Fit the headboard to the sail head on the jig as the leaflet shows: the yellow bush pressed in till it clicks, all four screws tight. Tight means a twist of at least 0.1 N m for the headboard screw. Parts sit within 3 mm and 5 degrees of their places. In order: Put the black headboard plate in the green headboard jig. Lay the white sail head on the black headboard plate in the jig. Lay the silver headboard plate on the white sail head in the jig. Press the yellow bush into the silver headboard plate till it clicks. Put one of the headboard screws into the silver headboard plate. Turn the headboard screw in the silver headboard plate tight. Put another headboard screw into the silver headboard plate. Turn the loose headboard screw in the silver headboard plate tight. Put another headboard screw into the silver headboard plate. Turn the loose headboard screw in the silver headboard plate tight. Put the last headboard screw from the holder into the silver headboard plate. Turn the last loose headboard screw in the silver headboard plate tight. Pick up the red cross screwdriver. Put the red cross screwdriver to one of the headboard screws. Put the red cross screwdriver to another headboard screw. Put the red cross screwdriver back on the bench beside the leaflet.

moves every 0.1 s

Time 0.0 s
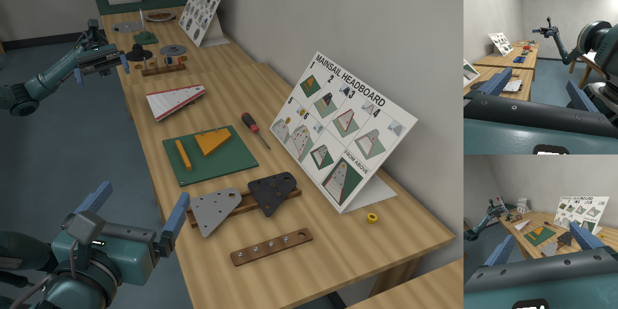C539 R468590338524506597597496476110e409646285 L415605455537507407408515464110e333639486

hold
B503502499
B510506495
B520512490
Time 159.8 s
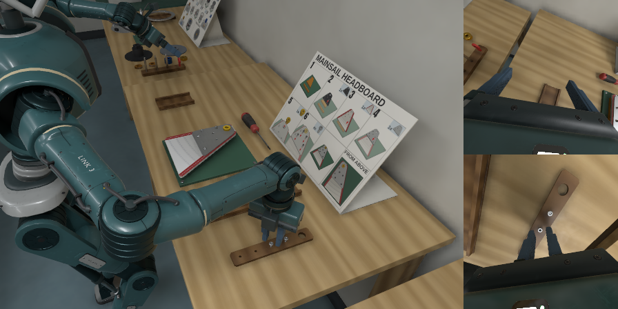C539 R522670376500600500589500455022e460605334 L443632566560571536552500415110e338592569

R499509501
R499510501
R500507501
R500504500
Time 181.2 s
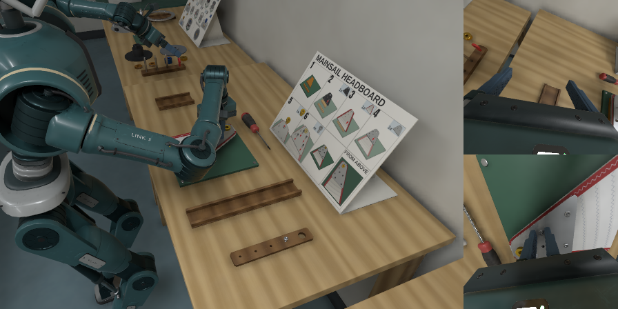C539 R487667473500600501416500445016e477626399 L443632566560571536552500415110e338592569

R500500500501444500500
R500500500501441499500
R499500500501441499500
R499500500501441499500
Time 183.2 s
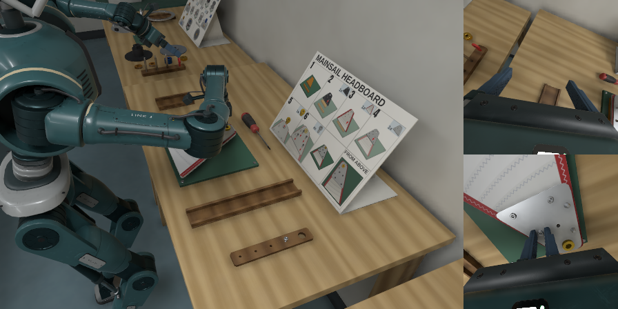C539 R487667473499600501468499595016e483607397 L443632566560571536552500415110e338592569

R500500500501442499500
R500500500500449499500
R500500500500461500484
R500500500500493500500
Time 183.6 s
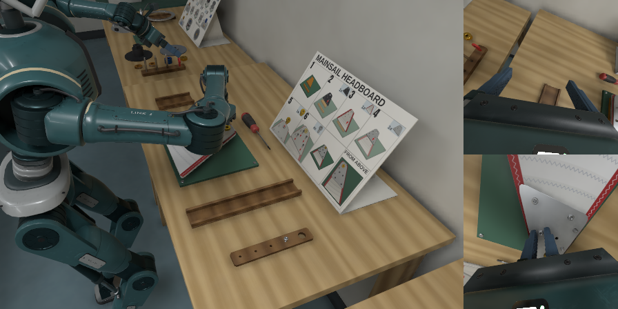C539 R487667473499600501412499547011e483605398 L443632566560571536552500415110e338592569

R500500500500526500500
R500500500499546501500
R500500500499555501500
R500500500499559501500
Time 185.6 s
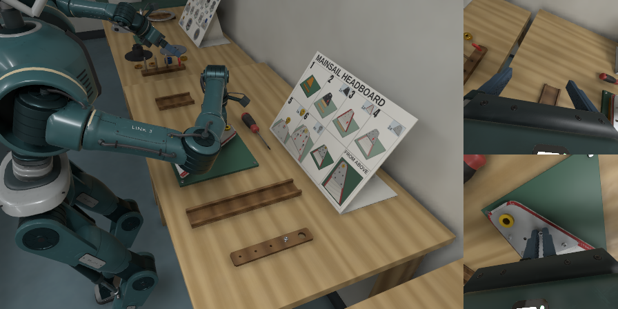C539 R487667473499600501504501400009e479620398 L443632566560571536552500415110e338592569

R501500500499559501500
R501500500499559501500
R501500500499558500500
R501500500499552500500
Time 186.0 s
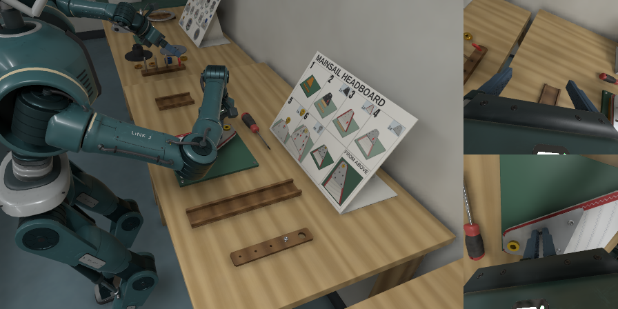C539 R487667473499600501425500434009e477625399 L443632566560571536552500415110e338592569

R501500500500539500514
R501500500500507500507
R500501500500474500500
R500500500500454499500
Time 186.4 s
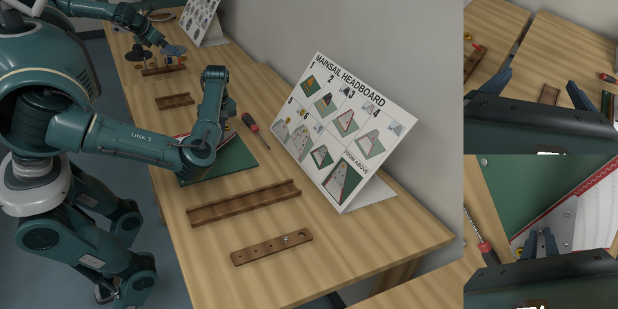C539 R487667473499600501416500445016e477625399 L443632566560571536552500415110e338592569

R500500500501444499500
R500500500501441500500
R499500500501441500500
R499500500501441499500
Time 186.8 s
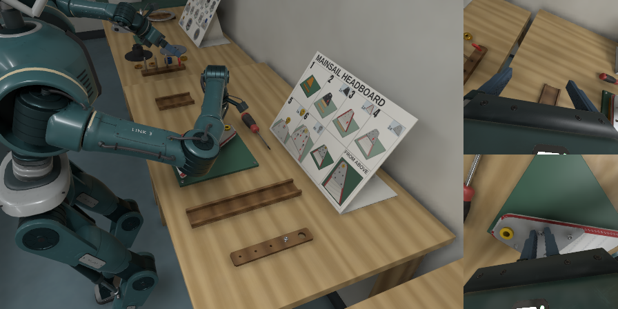C539 R487667473499600501488501401016e479621398 L443632566560571536552500415110e338592569

R500500500501441499500
R500500500501441499500
R500499500501441499500
R500500500501441500500
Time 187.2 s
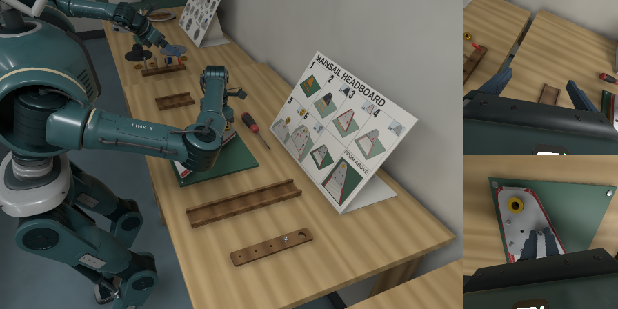C539 R487667473500600501570501429016e481616398 L443632566560571536552500415110e338592569

R500500500501441500500
R500500500501441499500
R500499500501441499500
R500500500501441499500
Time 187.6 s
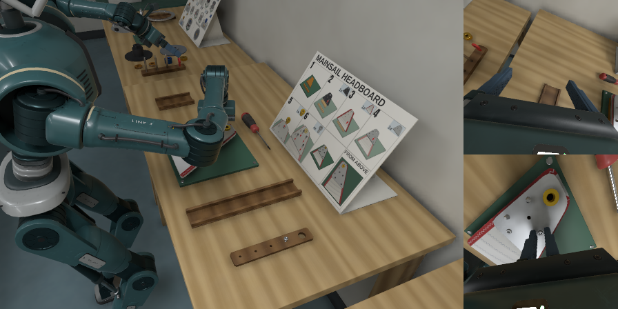C539 R487667473499600501599501511016e482613397 L443632566560571536552500415110e338592569

R500500500501441499500
R499500500501441500500
R500500500501441500500
R500500500501441499500
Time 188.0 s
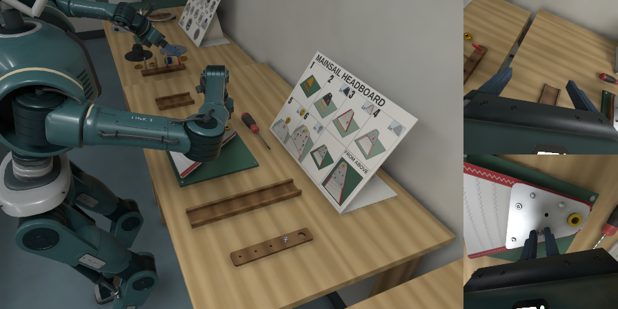C539 R487667473499600501554500584016e482610397 L443632566560571536552500415110e338592569

R500500500501441499500
R500500500501441499500
R500500500501442499500
R500500500501441499500
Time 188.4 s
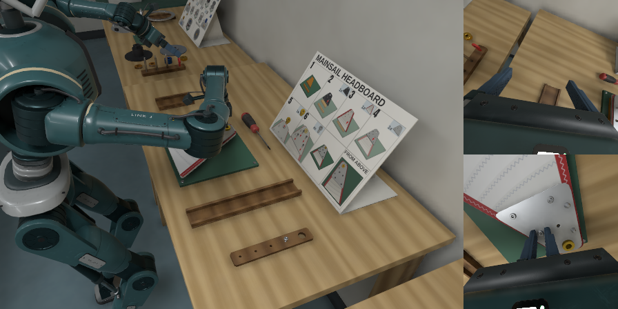C539 R487667473499600501468498595016e483607397 L443632566560571536552500415110e338592569

R500500500500442499500
R500499500500449500500
R500499500501458500500
R500500500501475500500
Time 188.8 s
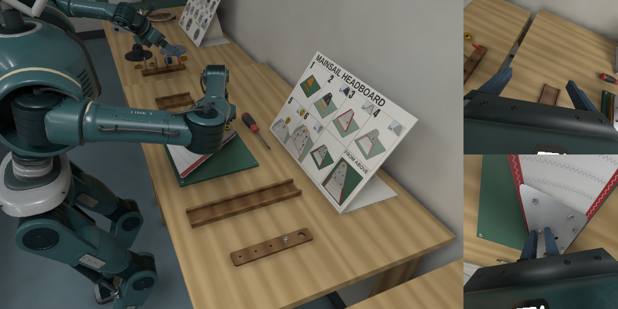C539 R487667473499600501411499545016e483605398 L443632566560571536552500415110e338592569

hold
hold
hold
R500500500499517500484
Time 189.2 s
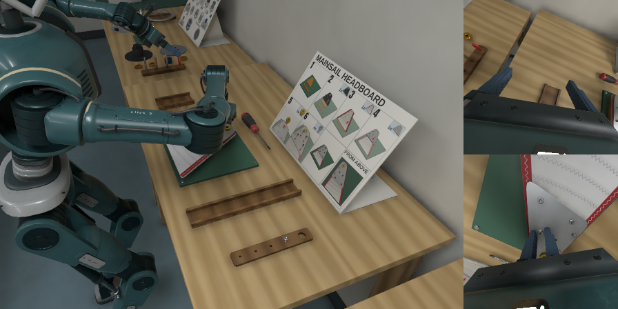C539 R487667473499600501408499539016e483605398 L443632566560571536552500415110e338592569

R500500500499536500500
R500501500499549500500
R500501500499555501500
R500501500499558501500
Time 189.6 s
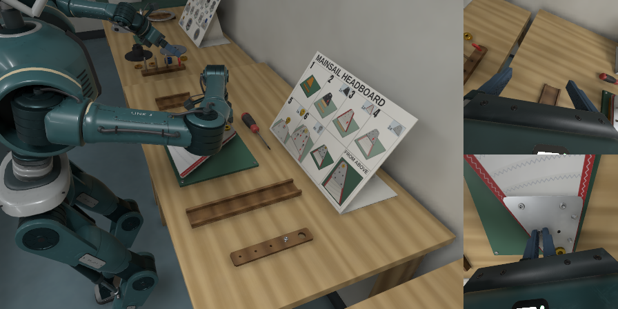C539 R487667473499600501453499588009e483606398 L443632566560571536552500415110e338592569

R500501500499559501500
R500501500499559500500e498509498
R500500500500559500500
R500500500500559501500
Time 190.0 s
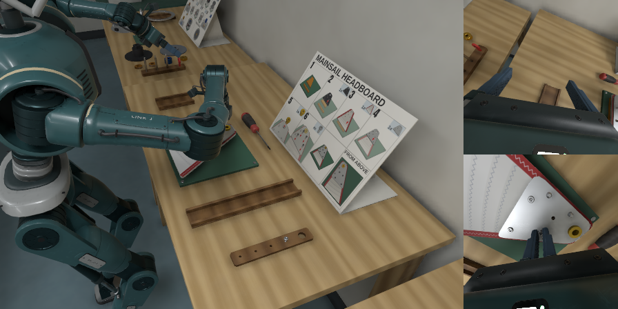C539 R487667473500600501539499592009e482609397 L443632566560571536552500415110e338592569

R500500500499560501500
R500500500499559501500
R500500500499559501500
R500500500499559501500
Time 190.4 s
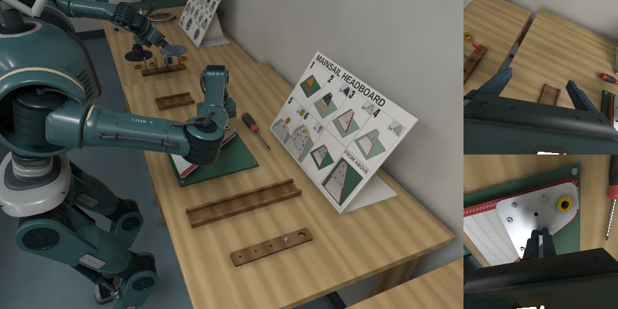C539 R487667473499600501597501526009e482612397 L443632566560571536552500415110e338592569

R500500500499559501500
R500500500499559500500
R500500500499559500500
R501500500499559501500
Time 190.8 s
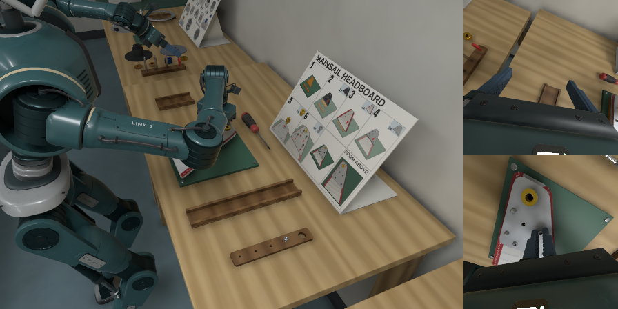C539 R487667473499600501581501441009e481615397 L443632566560571536552500415110e338592569

R501500500499559501500
R501500500499559500500
R501500500499559500500e496511502
R501500500499559501500
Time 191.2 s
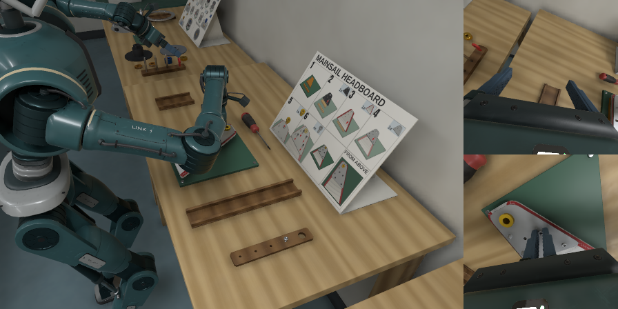C539 R487667473499600501504501400009e479619398 L443632566560571536552500415110e338592569

R501500500499560501500
R501500500499560500500
R501500500499558500500
R501500500499551501500
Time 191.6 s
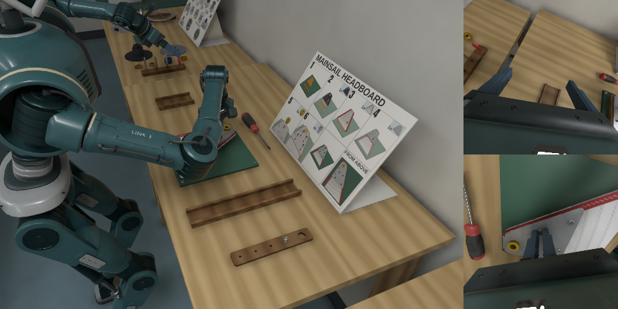C539 R487667473499600501425500434009e477624399 L443632566560571536552500415110e338592569

R501500500499539501515
R501500500500507500507
R501500500501474499500
R500500500501454499500
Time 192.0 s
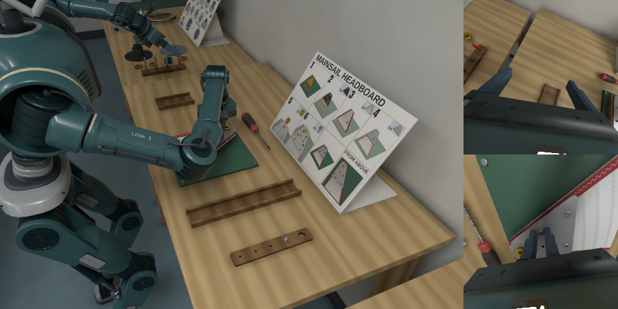C539 R487667473499600501416500445016e477625399 L443632566560571536552500415110e338592569

R499500500500444499500
R499500500500441499500
R500500500501441500500
R500500500501441500500
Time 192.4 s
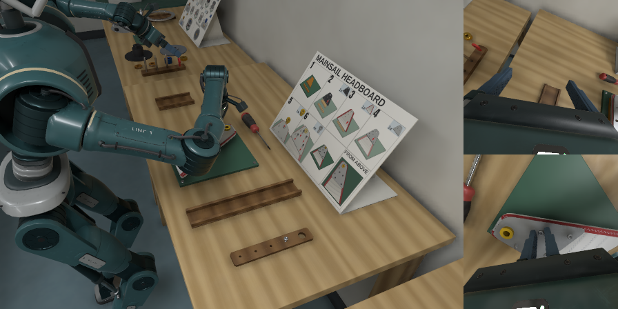C539 R487667473499600501488501401016e479620398 L443632566560571536552500415110e338592569

R500500499501441499500
R500500500501441499500
R499500500501441499500
R500500501501441499500
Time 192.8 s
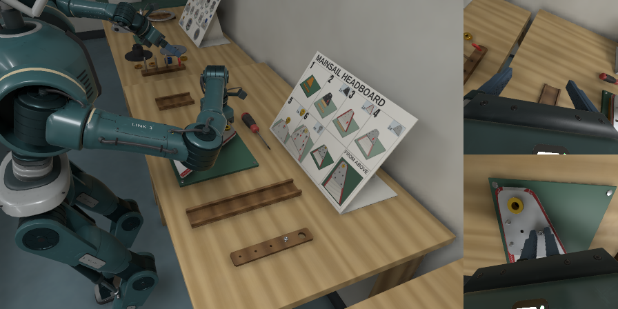C539 R487667473500600501570501429016e481616397 L443632566560571536552500415110e338592569

R500500500501441500500
R500500500501441500500
R500500500501441499500
R500500500501441499500
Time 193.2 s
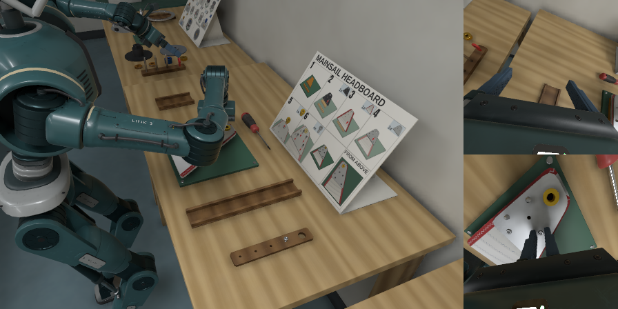C539 R487667473499600501599501510016e482612397 L443632566560571536552500415110e338592569

R500500500501441499500
R500500499501441499500
R500499500501441500500
R500500500500441500500
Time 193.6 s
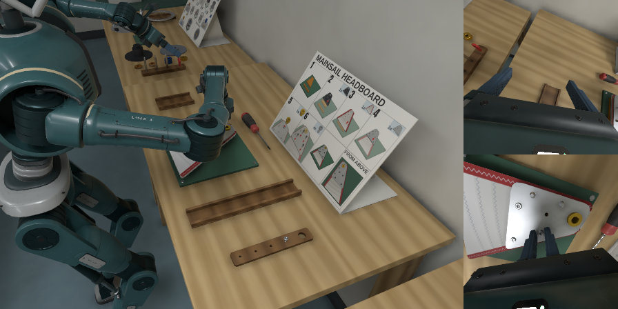C539 R487667473499600501554499584016e483609397 L443632566560571536552500415110e338592569

R500500500501442499500
R500500500501449499500
R500500500501461500484
R500500500500493500500
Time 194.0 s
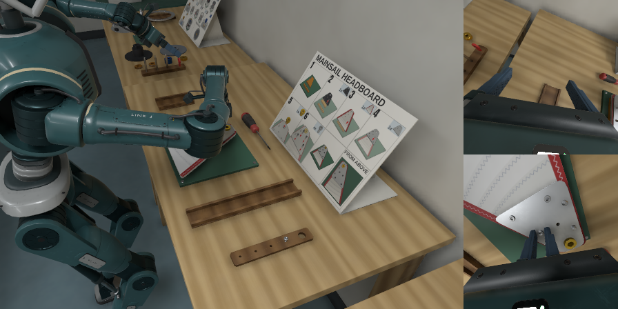C539 R487667473499600501481499598014e483607397 L443632566560571536552500415110e338592569

R500500500499526500500
R500500500499546501500
R500500500499556501500
R500500500499559501500e498509500
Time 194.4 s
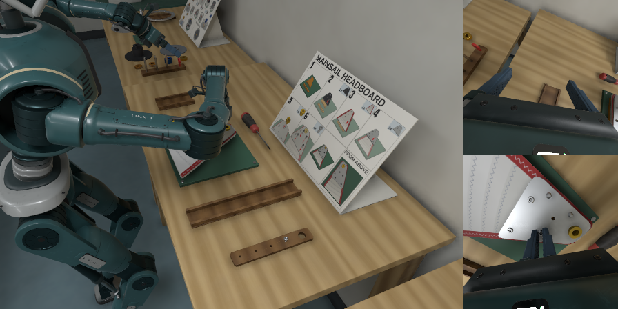C539 R487667473499600501540500592009e483609397 L443632566560571536552500415110e338592569

R500500500499559500500
R500500500499559500500
R500500500499559501500
R500500500499559501500
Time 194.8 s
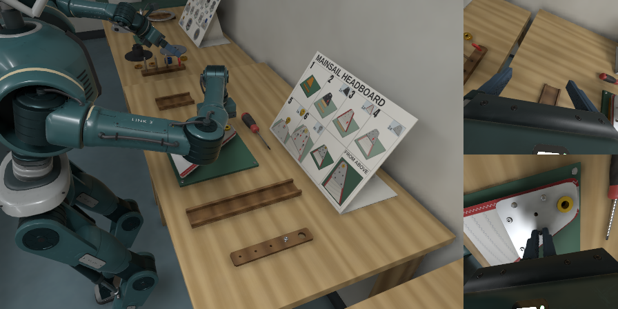C539 R487667473499600501597501526009e482612397 L443632566560571536552500415110e338592569

R500500500499559500500
R500500500499559500500
R500500500500559501500
R501500500500559501500
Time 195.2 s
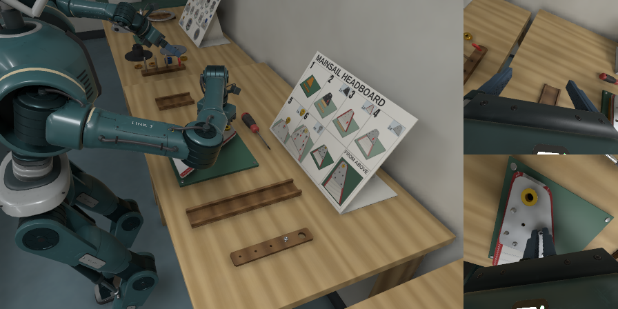C539 R487667473499600501581501441009e481615397 L443632566560571536552500415110e338592569

R501500500499559501500
R501500500498559500500
R501500500499559500500e495513502
R501500500499559500500
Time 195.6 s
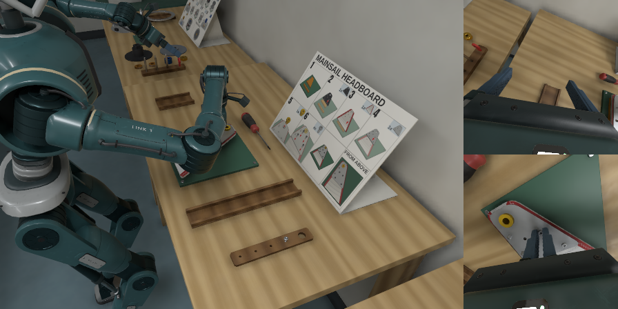C539 R487667473499600501504501400009e479620398 L443632566560571536552500415110e338592569

R501500500499559501500
R501500500499559501500
R501500500499558500500
R502500499499552500500
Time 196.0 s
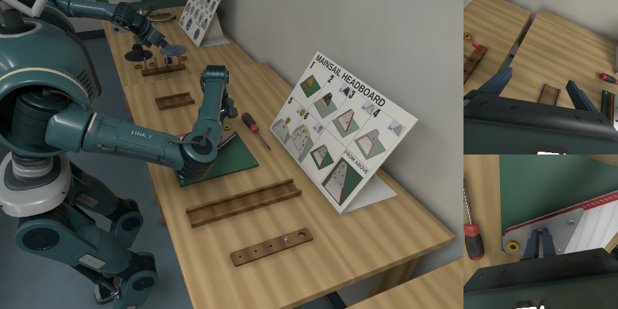C539 R487667473499600501425500434009e477624399 L443632566560571536552500415110e338592569

R501500500500542500500
R501500500500525500500
R501500501500509500500
hold
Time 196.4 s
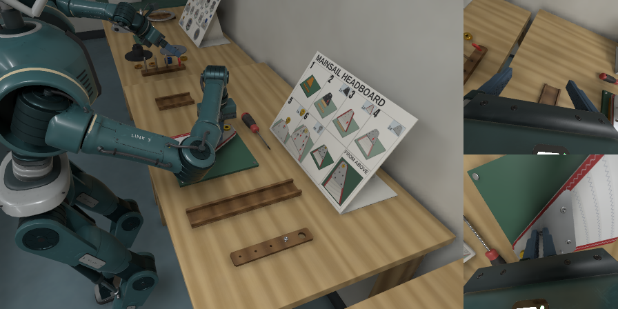C539 R487667473499600501405499469009e476627399 L443632566560571536552500415110e338592569

hold
R500500500500500500500
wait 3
R500500500500499500514
R500500500500499500510
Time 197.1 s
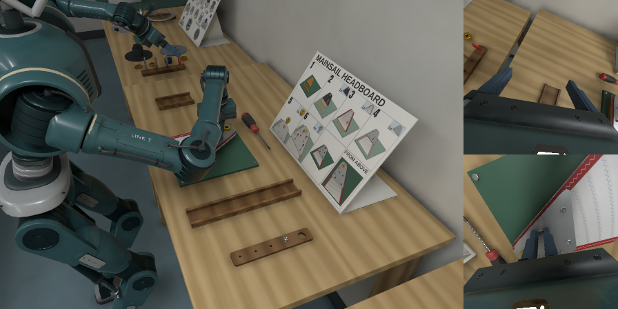C539 R487667473499600501405499469017e476626399 L443632566560571536552500415110e338592569

hold
R500500500500500500500
R501497499
R502488497500498500500
R504482492500493499500
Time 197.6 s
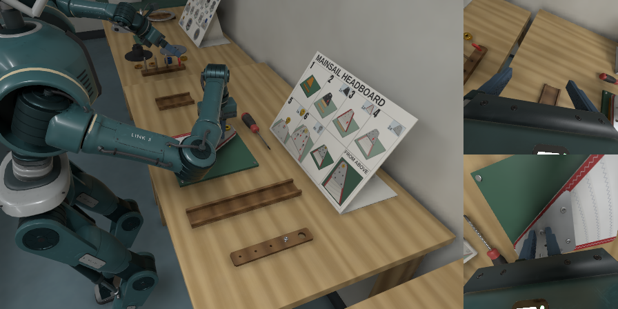C539 R487665472499600501405499468020e477625399 L443632566560571536552500415110e338592569

R508485483500486499506
R513491472500479500500e507488473
R518498461500473500497e507483461
R521501454500467500500e503485454
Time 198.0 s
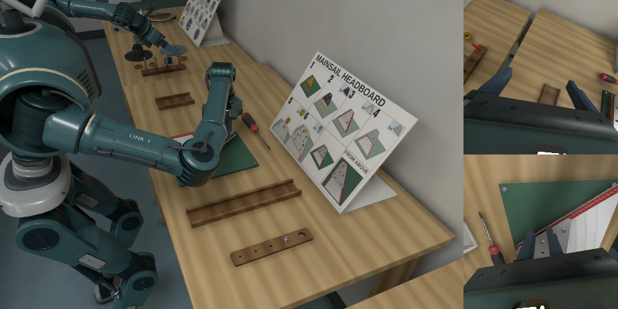C539 R493661461500600501419500441022e480620387 L443632566560571536552499415110e338592569

R523502450500464500500e498489453
R524502449500462500500e495489455
R524501449501461500500
R524501448500461499500
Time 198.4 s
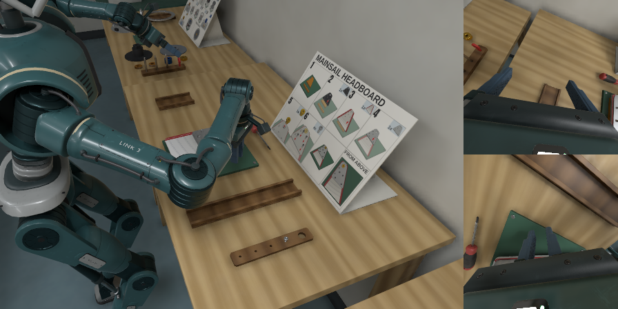C539 R503661438499600501463501407022e478615368 L443632566560571536552499415110e338592569

R524502447500461499500
R525502448500461500500
R525502448500462500500
R525502448500462499500
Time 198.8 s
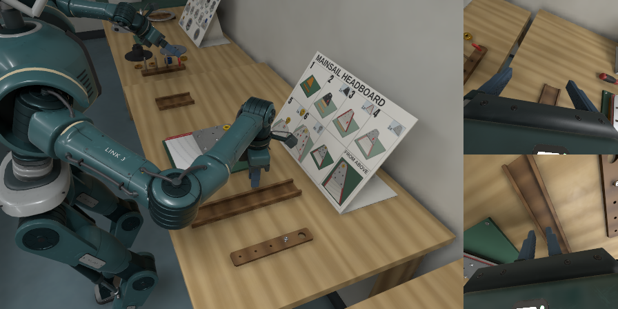C539 R515662415499600501521501402022e473610352 L443632566560571536552499415110e338592569

R524502448500461499500
R524502449500462499500
R523502451500464499500
R520504456500467500500
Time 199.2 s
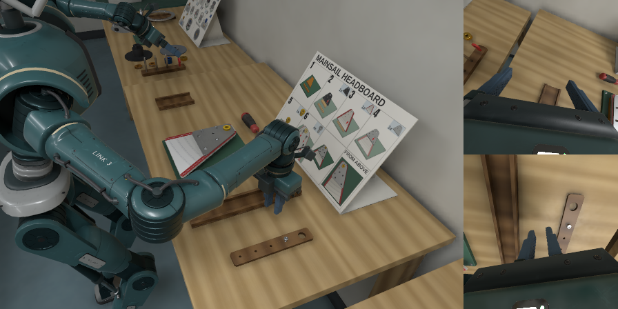C539 R525663393500600501570501429022e468607344 L443632566560571536552500415110e338592569

R517508463500472500500
R513512473500479499500
R508514484500487499500
R504513492499494499500
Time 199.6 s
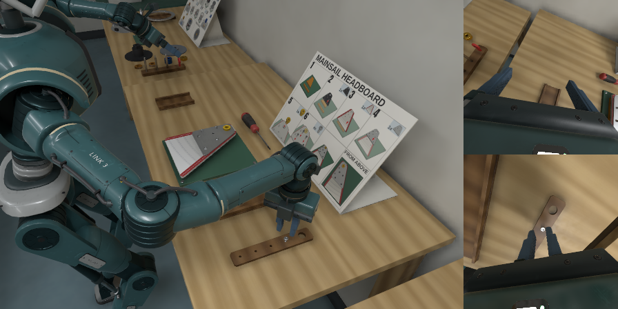C539 R531668380500600501589501455022e466607342 L443632566560571536552500415110e338592569

R501508498499498500500
R500502500
hold
hold
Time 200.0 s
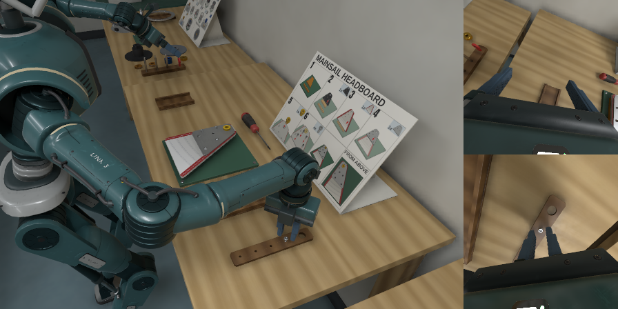C539 R531670380500600500590500456022e466607342 L443632566560571536552500415110e338592569

R500504500
R500509500
R499510500
R499508500
